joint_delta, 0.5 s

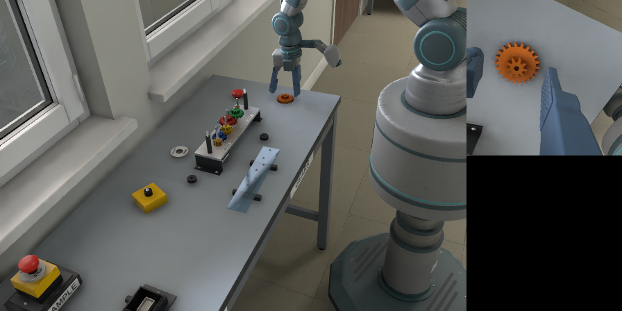R joints 0 43 114 -4 28 -107, 497 -8 38, -9 -3 -100, -93 -36 10, 68. Torso joints 170. Base. Camera -342 1108 858, 57 -55 -61, -73 -68 -8

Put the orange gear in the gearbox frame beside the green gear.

R500513496500491506500
